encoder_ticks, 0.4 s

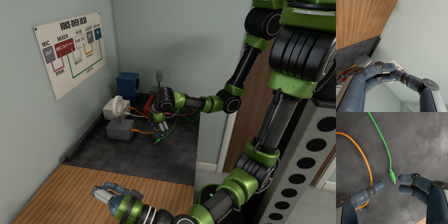R joints -32 11 99 -33 -94 -119, 498 -19 46, -7 4 -100, -80 59 9, 24, tips 0 -21 129, 12 20 131, -12 20 131. L joints 52 1 100 105 -56 133, 541 450 226, 84 -51 -20, 47 46 75, 0, tips 0 4 129, 12 -2 130, -12 -3 130. Torso joints 598. Base. Camera 318 755 688, 14 -83 -54, -98 -18 2
1686,2169,3170,1678,977,699,24,0,-21,129,12,20,131,-12,20,131,2643,2065,3190,3248,1411,3559,0,0,4,129,12,-2,130,-12,-3,130,598,0,0,2048

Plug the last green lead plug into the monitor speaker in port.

1691,2139,3199,1713,1033,661,24,0,-21,129,12,20,130,-12,20,130,2642,2066,3188,3248,1411,3558,0,0,3,128,12,-3,130,-12,-2,129,598,0,0,2048
